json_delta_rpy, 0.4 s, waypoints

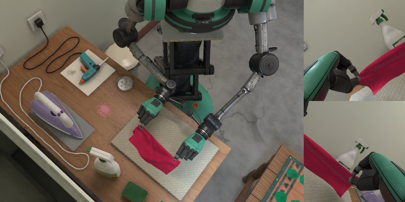R 432 -268 91, 54 -58 -60, 50 -36 79, 0, tips 15 43 124, 16 56 124, 7 45 63, -10 43 56, -22 42 51. L 585 -133 92, 55 -57 -61, -40 45 -79, 0, tips 17 -41 123, 19 -54 124, 7 -45 63, -10 -43 56, -22 -42 51. Camera 880 -322 1260, -44 8 -90, 9 99 5

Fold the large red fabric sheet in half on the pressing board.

{"right": {"position": {"x": -44.8, "y": 47.5, "z": -35.7}, "rotation": {"roll": 6.4, "pitch": 6.2, "yaw": 0.4}, "thumb": {"thumb_x": 2.9, "thumb_y": 20.3, "thumb_z": -8.7}, "index": {"index_x": 2.5, "index_y": -15.3, "index_z": -6.1}, "middle": {"middle_x": 0.0, "middle_y": 0.0, "middle_z": -0.2}, "ring": {"ring_x": -0.2, "ring_y": -0.3, "ring_z": 0.1}, "little": {"little_x": 0.4, "little_y": -0.1, "little_z": 0.2}}, "left": {"position": {"x": -45.9, "y": 46.4, "z": -35.9}, "rotation": {"roll": 6.2, "pitch": 6.1, "yaw": -0.3}, "thumb": {"thumb_x": 0.2, "thumb_y": -13.5, "thumb_z": -5.4}, "index": {"index_x": 0.0, "index_y": 13.7, "index_z": -6.5}, "middle": {"middle_x": -0.1, "middle_y": 0.7, "middle_z": 0.6}, "ring": {"ring_x": -0.1, "ring_y": 0.8, "ring_z": 0.6}, "little": {"little_x": 0.7, "little_y": 0.9, "little_z": 0.7}}}
